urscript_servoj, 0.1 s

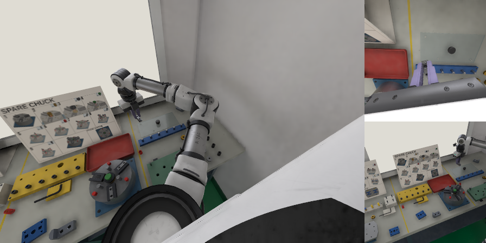R joints 49 90 -84 95 91 -96 31, 775 -13 993, 0 0 -100, 27 -96 0, 11. Torso joints 690. Base. Head -26 49. Camera 240 -34 1479, 60 -29 -75, -44 -90 0
servoj([0.8534, 1.5776, -1.4599, 1.6659, 1.5851, -1.6785, 0.5437])
rq_move(228)
set_torso([0.690])
set_base([0.000, 0.000, 0.0000])
set_head([-0.4504, 0.8485])

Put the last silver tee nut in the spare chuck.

servoj([0.8592, 1.6165, -1.4444, 1.7827, 1.6481, -1.6847, 0.5828])
rq_move(254)
set_torso([0.682])
set_base([0.000, 0.000, 0.0002])
